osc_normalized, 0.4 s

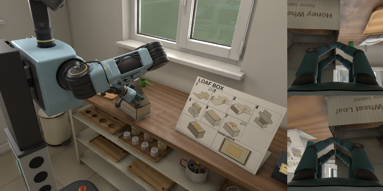R 457 -83 117, 76 -7 -64, 13 99 4, 0, tips 19 -7 128, 19 5 128, -19 6 128, -19 -6 129. L 465 81 118, 76 -2 -65, 1 100 -1, 0, tips 18 7 128, 19 -5 128, -19 -5 128, -19 7 128. Base. Camera -220 -857 718, 59 65 -48, 75 -66 2

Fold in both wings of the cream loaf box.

[-0.024, 0.002, -0.040, 0.003, -0.151, 0.011, 1.00, 0.000, 0.000, 0.000, 0.000, 0.000, 0.000, 0.000, 0.000, 0.000, 0.000, 0.000, 0.000, -0.021, -0.002, -0.038, -0.011, -0.155, -0.001, 1.00, 0.000, 0.000, 0.000, 0.000, 0.000, 0.000, 0.000, 0.000, 0.000, 0.000, 0.000, 0.000, 0.000, 0.000, 0.000]
